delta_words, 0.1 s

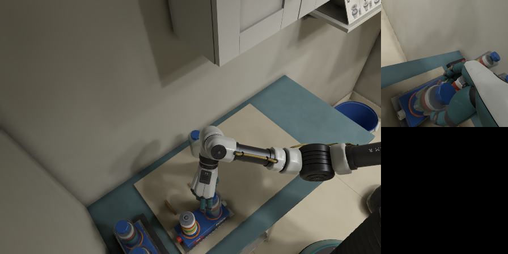R -40 937 399, 0 100 0, -32 0 -95, 62, tips 15 7 124, 24 84 126, 6 84 126, -10 40 66, -21 39 59. Base. Camera 1965, -9 80 60, 99 12 0

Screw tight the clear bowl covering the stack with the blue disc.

R away 2 cw 20 close 16t503530496i498488499m500488497r500500497l501500497 B500500500
